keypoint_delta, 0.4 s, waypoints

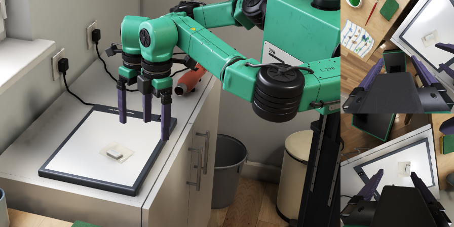R -69 745 1288, 0 100 0, -68 0 -73, 80. L -14 692 1134, 0 100 0, -48 0 88, 80. Camera 896, 1 50 87, 100 -3 0

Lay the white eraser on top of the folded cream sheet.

done
